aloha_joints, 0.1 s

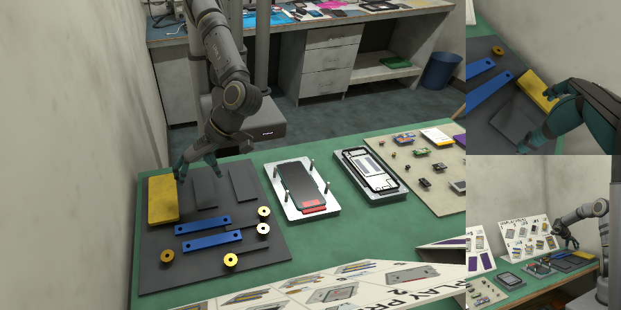R joints 48 23 49 102 -59 74 113, 468 -160 878, 1 -2 -100, -1 -100 2, 81, tips 12 -7 104, 18 86 105, 3 86 105. Torso joints 419. Base. Camera 921 -167 1337, -74 14 -66, 22 97 -4
[0.839, 0.410, 0.852, 1.772, -1.035, 1.285, 1.965, 1.00, 0.012, -0.007, 0.104, 0.018, 0.086, 0.105, 0.003, 0.086, 0.105, 0.419, 0.000, 0.000, 0.000]

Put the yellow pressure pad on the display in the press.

[0.973, 0.417, 0.817, 1.750, -1.064, 1.185, 1.837, 1.00, 0.012, -0.007, 0.105, 0.018, 0.086, 0.105, 0.003, 0.087, 0.105, 0.419, 0.000, 0.000, 0.000]
